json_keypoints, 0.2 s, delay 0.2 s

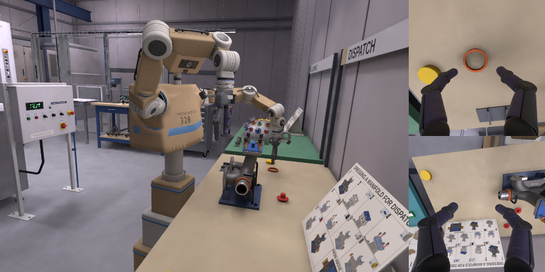R 376 -319 353, -1 0 -100, 0 100 0, 73, tips 0 -45 146, 0 44 147. L 475 395 70, 0 0 -100, 0 -100 0, 75, tips 0 46 146, 0 -46 147. Base. Camera 640 -1094 523, -38 90 -22, 92 40 4
{"right": {"points": [376.2, -319.1, 473.4, 375.6, -365.4, 353.4, 375.5, -272.7, 353.4], "thumb": [0.0, -45.0, 146.5], "index": [0.0, 44.3, 146.9]}, "left": {"points": [474.9, 394.4, 189.6, 475.1, 347.0, 69.5, 475.1, 442.4, 69.7], "thumb": [0.0, 46.4, 146.3], "index": [0.0, -45.6, 146.8]}, "base": [0.0, 0.0, 0.000]}

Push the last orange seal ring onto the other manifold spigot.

{"right": {"points": [376.3, -319.2, 473.4, 375.7, -365.5, 353.3, 375.6, -272.6, 353.5], "thumb": [0.0, -45.6, 146.5], "index": [0.0, 44.0, 146.9]}, "left": {"points": [475.2, 396.8, 165.1, 475.3, 349.0, 45.0, 475.3, 444.9, 45.2], "thumb": [0.0, 46.6, 146.3], "index": [0.0, -45.9, 146.8]}, "base": [0.0, 0.2, 0.000]}
